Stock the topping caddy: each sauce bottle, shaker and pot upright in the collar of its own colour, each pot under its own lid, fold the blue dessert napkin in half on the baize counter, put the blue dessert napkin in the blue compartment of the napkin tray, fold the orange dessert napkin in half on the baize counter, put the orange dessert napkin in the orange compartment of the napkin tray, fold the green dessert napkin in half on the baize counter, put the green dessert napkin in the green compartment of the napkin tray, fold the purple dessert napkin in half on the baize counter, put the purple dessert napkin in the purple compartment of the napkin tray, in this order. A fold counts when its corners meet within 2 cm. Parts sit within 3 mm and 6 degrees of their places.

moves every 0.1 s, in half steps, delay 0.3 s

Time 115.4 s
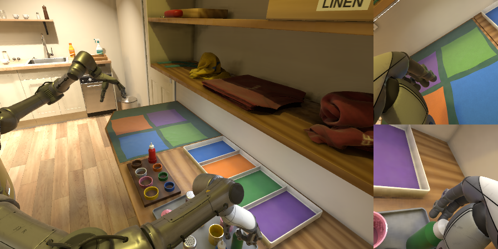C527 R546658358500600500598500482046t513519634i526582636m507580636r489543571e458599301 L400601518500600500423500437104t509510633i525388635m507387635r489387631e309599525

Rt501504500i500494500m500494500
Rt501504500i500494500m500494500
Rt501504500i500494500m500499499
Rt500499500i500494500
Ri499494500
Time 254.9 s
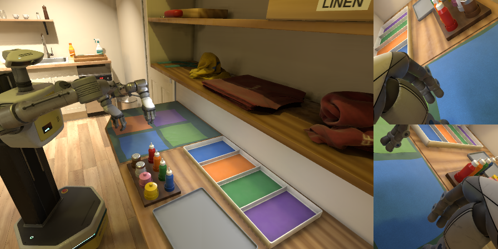C527 R400651527500600499585500447034t514526634i526575635m507576635r489543571e394572463 L440651552499600499443500582033t515474634i526424635m507424635r489457572e369628632

hold
hold
hold
hold
R498508502t500502500i500499500m500499500 L502508502t500501500
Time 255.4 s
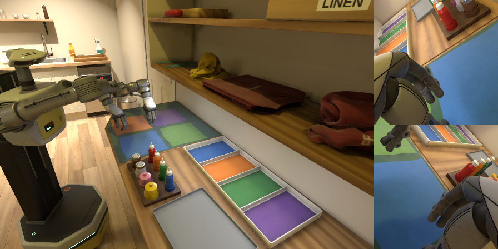C527 R400651528500600500584500446034t514526634i526575635m507576635r489543571e394572464 L441651552499600499444500583033t515474634i526424635m507424635r489457572e371628633

R496520504t500501500 L506520506t500496500i500502500m500502500r500500499
R497534510 L511534509t500500501i500501500m500501500
R497544514500502500500 L515542511t500497500i500502500m500502500
R497552512 L515552511500502500500t500501500i500499500m500500501
R497554508 L513556513m500499500r500500501
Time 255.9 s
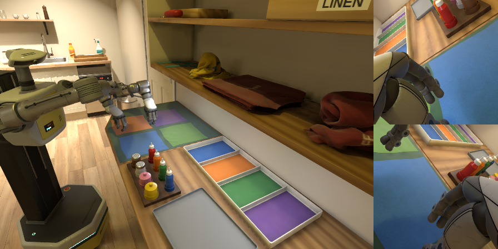C527 R400656530500600499584500446032t515527634i526574635m507575635r489543571e394575466 L442655554499600499444500583030t515472634i526426635m507425635r489457571e370630634

R496548504 L509552509i500499500m500499500
R496540502 L504542504
R496530500 L500530500
R498522498 L498520498
L498508498
